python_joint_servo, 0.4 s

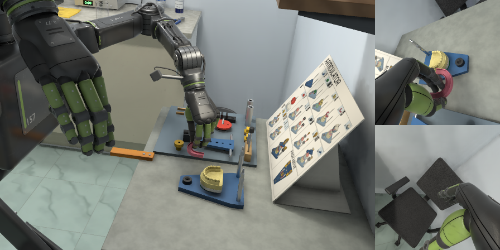R joints 149 61 -96 113 -84 114 -105, 357 -308 379, 0 0 -100, 86 -51 0, 96, tips 15 -12 123, 21 106 124, 4 106 125, -13 107 122, -28 104 102. L joints 101 62 -104 119 88 -47 8, 441 171 80, 0 0 -100, -65 76 0, 12, tips 15 -33 125, 24 -59 126, 7 -61 125, -10 -43 57, -21 -42 52. Torso joints 380. Base. Camera 583 -726 645, -16 85 -49, 97 22 7
right.servo_j([2.597, 1.061, -1.679, 1.971, -1.461, 1.989, -1.839])
right.gripper.move(0.096)
right.move_thumb(0.015, -0.012, 0.123)
right.move_index(0.021, 0.106, 0.124)
right.move_middle(0.004, 0.106, 0.125)
right.move_ring(-0.013, 0.107, 0.122)
right.move_little(-0.028, 0.104, 0.102)
left.servo_j([1.766, 1.083, -1.814, 2.070, 1.531, -0.825, 0.144])
left.gripper.move(0.012)
left.move_thumb(0.015, -0.033, 0.125)
left.move_index(0.024, -0.059, 0.126)
left.move_middle(0.007, -0.061, 0.125)
left.move_ring(-0.010, -0.043, 0.057)
left.move_little(-0.021, -0.042, 0.052)
torso.move(0.380)
base.move(0.000, 0.000, 0.000)

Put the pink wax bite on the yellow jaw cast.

right.servo_j([2.598, 1.061, -1.679, 1.972, -1.459, 1.990, -1.838])
left.servo_j([1.728, 0.833, -1.780, 1.898, 1.458, -0.815, 0.296])
left.gripper.move(0.000)
left.move_thumb(0.016, -0.041, 0.122)
left.move_index(0.023, -0.055, 0.124)
left.move_middle(0.006, -0.057, 0.124)
left.move_ring(-0.010, -0.042, 0.057)
left.move_little(-0.021, -0.042, 0.051)
